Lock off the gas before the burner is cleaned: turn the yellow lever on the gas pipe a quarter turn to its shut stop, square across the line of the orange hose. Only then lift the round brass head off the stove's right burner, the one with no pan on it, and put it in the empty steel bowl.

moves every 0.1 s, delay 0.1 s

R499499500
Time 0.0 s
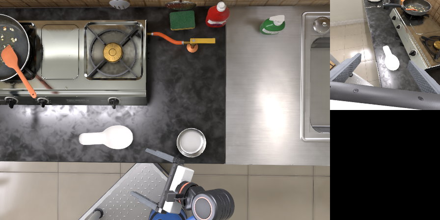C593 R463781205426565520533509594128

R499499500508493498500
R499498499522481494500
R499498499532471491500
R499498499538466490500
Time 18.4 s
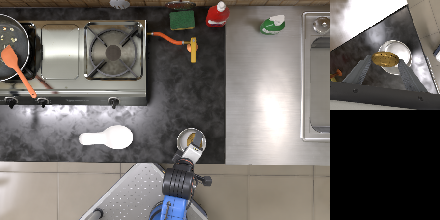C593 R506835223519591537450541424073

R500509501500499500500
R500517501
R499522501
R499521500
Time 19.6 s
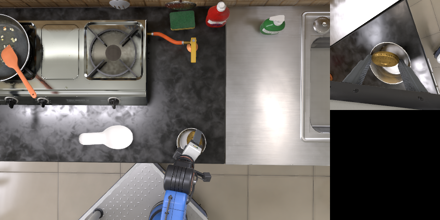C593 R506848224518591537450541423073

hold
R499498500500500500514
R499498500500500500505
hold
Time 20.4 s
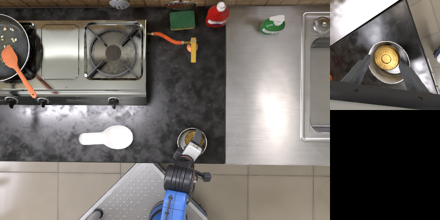C593 R506848224518591536450540423078

hold
R499497499
R498491498
R498485497
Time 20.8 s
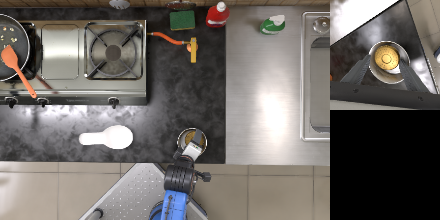C593 R506847224518591536450540423078

R498480496
R497477496
R496468494503500499500
R496462492506500497500
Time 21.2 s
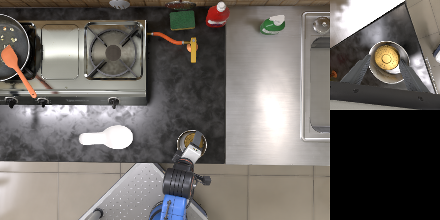C593 R505838222518591538450542424078

R497460490510500495500
R497463490514500493500
R497465488515500492500
R497469487514500493522
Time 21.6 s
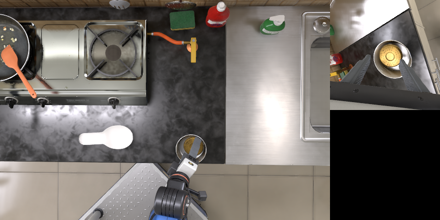C593 R504821217528579555456561434078

R497475489510499495500
R498482492506500497500
R498489496503500499500
hold
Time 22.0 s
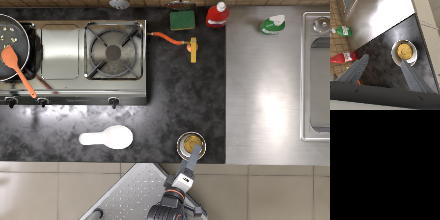C593 R504814214530573561458568440100

hold
hold
hold
hold
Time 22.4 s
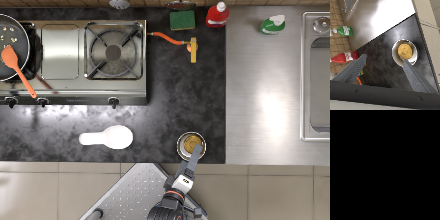C593 R504814214530573561458568439100

hold
hold
hold
hold
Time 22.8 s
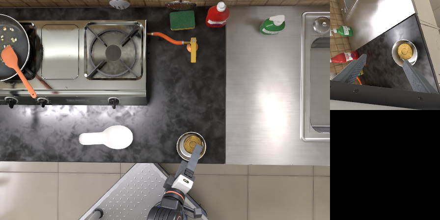C593 R504814214530573561458568439100

hold
hold
hold
hold
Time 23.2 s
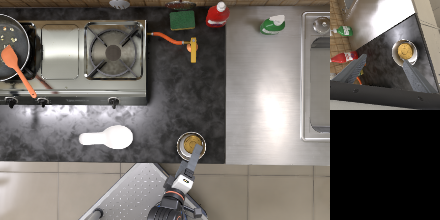C593 R504814214530573561458568439100

hold
hold
hold
hold
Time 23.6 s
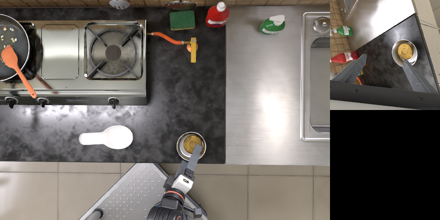C593 R504814214530573561458568439100

done
